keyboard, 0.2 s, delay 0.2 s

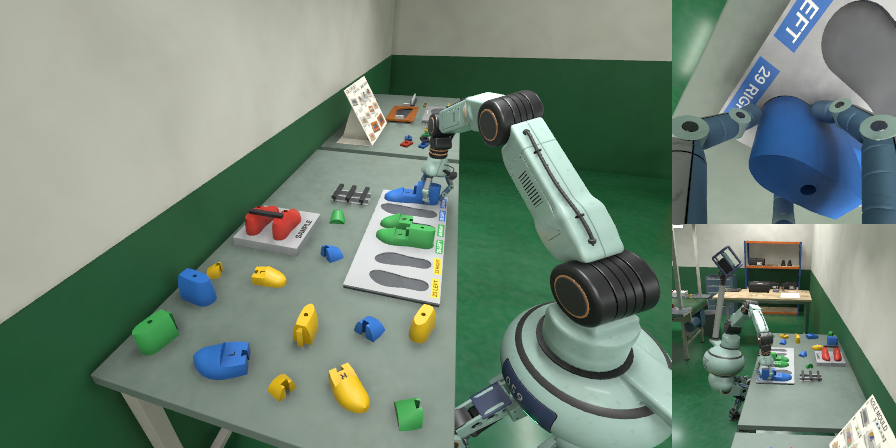R 332 566 1066, 0 100 -2, -99 0 17, 51, tips 0 -30 146, 31 17 146, -31 17 146. Base. Camera 598, -1 54 84, 100 1 0

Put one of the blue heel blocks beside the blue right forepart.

> a1 x15
